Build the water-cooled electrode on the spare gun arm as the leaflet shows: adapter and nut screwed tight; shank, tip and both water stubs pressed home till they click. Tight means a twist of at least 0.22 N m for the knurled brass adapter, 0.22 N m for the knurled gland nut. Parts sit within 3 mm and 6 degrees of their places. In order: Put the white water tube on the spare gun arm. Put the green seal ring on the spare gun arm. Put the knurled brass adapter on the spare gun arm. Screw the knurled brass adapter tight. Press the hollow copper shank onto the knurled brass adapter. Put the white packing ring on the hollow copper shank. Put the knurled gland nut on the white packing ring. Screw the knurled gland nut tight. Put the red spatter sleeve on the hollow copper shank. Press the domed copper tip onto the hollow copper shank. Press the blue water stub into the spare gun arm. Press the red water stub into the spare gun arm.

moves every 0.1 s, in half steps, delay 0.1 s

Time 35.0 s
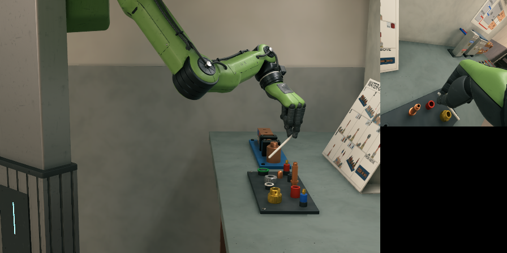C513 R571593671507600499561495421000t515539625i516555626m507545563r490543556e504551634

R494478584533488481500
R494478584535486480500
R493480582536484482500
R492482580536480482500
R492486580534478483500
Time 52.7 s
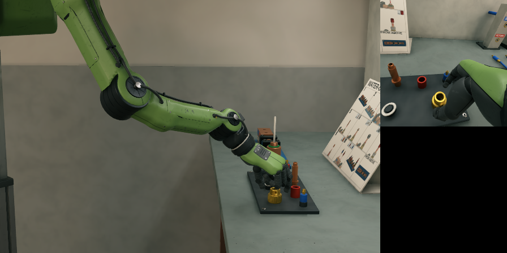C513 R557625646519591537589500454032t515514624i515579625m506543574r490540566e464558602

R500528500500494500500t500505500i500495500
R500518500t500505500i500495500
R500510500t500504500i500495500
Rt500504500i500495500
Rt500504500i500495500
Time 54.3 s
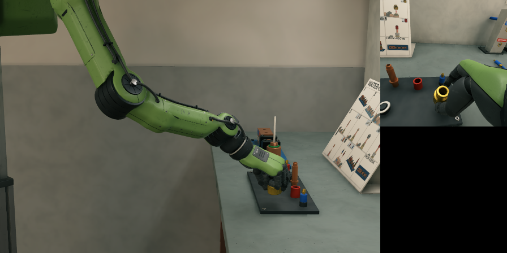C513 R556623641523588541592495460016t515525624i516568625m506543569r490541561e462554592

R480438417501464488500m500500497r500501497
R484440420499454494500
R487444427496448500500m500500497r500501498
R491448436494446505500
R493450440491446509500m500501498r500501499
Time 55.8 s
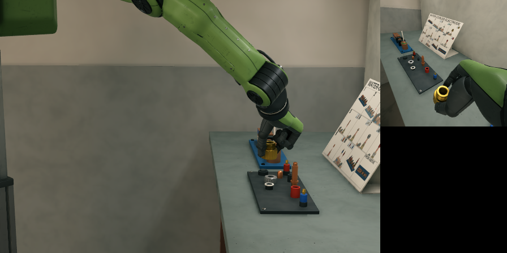C513 R545586593476590536583500556017t515525624i516568625m506544563r490542556e484498567

B505500507
B514500519
R502500505 B524501534
B533501548
R507500515 B541502558
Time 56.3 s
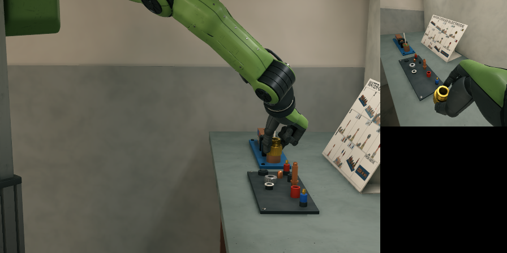C513 R551586604474590535580500560017t515525624i516568625m506544563r490542556e491498576

Rt504525492m500501500r500501499 B547503566
B551503571
B553504573
R496498502 B554504574
B551504571
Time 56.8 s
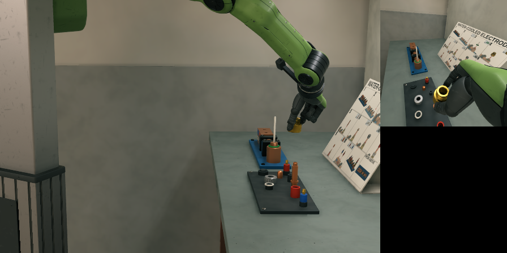C513 R573587668466590527562500578017t516525624i516568625m506545563r490543556e521498625

B547503564
R497496497 B542502557
B535502547
B525501536
R499498494 B515501521
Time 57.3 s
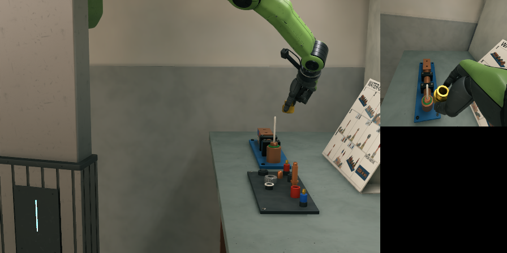C513 R578587727461590518544501590017t517525624i516568625m506545563r490543556e538498676

hold
R501496488
hold
R499498498
hold
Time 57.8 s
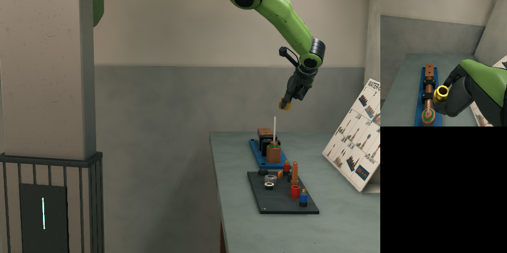C513 R577586739460590517539500592017t517525624i516568625m506545563r490543556e539498684

hold
hold
hold
R498500496500502500500
R500512496500508500500
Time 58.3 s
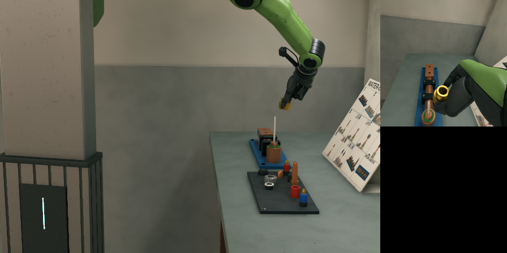C513 R577587741460590517539500592017t517525624i516568625m506545563r490543556e539498684

R501524493500516500500
R500518496500512500500
hold
hold
R493500503498490495500t501525492
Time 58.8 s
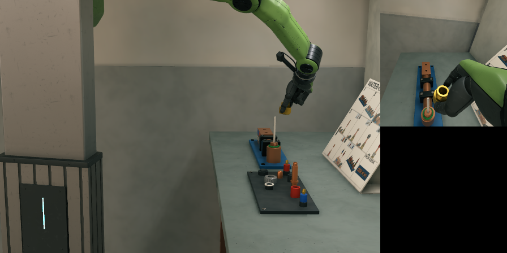C513 R577590739462590520546500589017t517525624i516568625m506545563r490543556e538500682

R484500509496482491500
R475502513497482493500
R472504515498486496500
R474504511500490500500
R480502509
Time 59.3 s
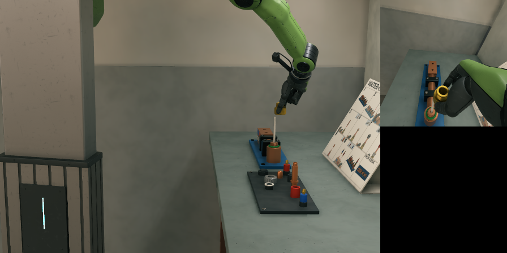C513 R574591741464592514536500593017t516525624i516568625m506545563r490543556e539498684

R488510503500504500500
R496518500500512500500
R499520498500516500500
R500518500500516500500
R500516500500514500500
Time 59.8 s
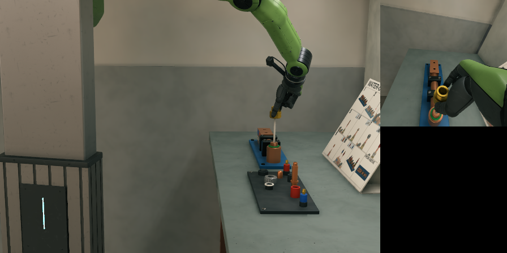C513 R570595743465592515540500592017t516525624i516568625m506545563r490543556e538500682

R499514498500514500500
R500510500
hold
hold
R500498500500500500500
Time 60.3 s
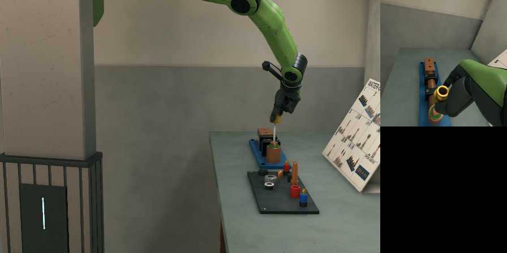C513 R570598743466592518549500587017t516525624i516568625m506545563r490543556e537502680

R500502500500502500500
R499514498500514500500
R497526499500526500500
R497532499500532500500
R497534499499536498500
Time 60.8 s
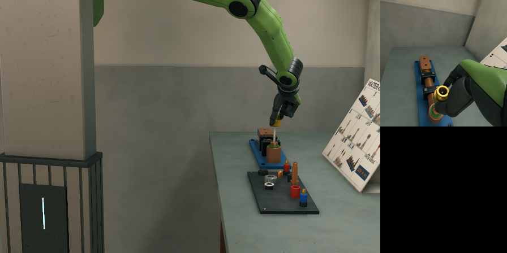C513 R570602743469592522559500580017t516525624i516568625m506545563r490543556e536504678

R499534498499538498500
R499530498500538500500
R497526497500536500500
R496524500499536498500
R497522499501536497500
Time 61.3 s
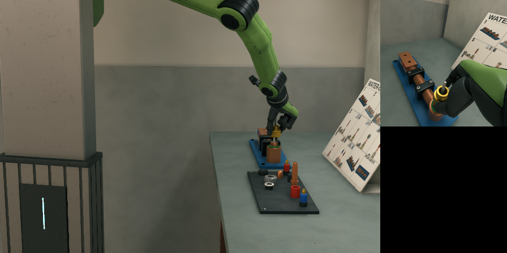C513 R570610742479593531583501555017t516525624i516568625m506545563r490543556e532512673

R497520499502532499500
R497518499502526499500
R497514499501520497500
R498508501
hold
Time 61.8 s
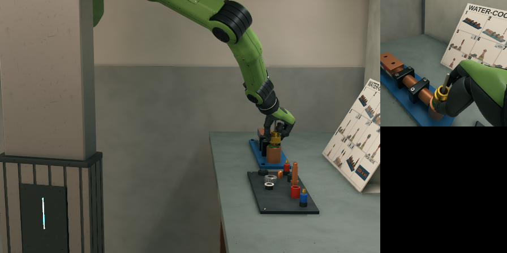C513 R570615742488592536594499534017t516525624i516568625m506545563r490543556e527520670

R500504500500500500500
hold
R500500500500498500500
R500492500498486501500
R501482502498472501500
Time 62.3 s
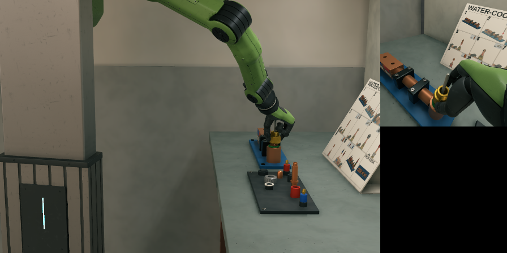C513 R570614742487592536594499534017t515525624i516569625m506545563r490543556e527520670

R503476503498464501500
R503472501500460500500
R503472501500460500500
R501470502500462500500
R501468502500462500500
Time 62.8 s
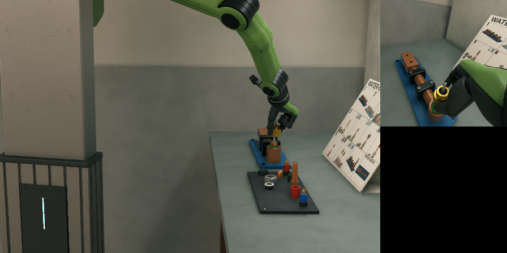C513 R570608742476593529577500564017t515525624i516568625m506545563r490543556e532512673

R502464504501462502500
R501460502501462502500
R501458502500462500500
R501456502500462500500t504525492i503476492
R501456502500464500500
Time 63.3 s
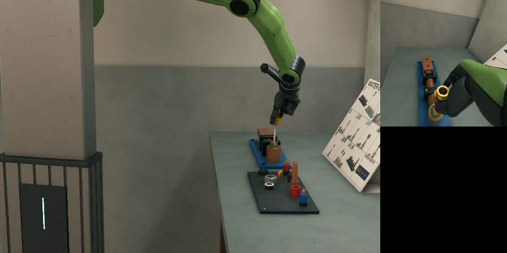C513 R570599743468592520553500585017t515525624i516568625m506545563r490543556e537503679

R503460492500468500500
R506466480501472502500
R510478469501482502500
R513492466500492500500
R507498477
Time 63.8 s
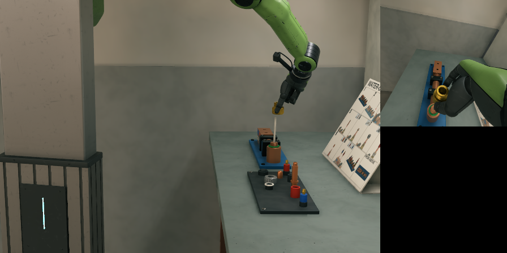C513 R572590739463592511528500596017t517525624i517568625m506545563r490543556e539498684

hold
hold
R498500501
hold
hold
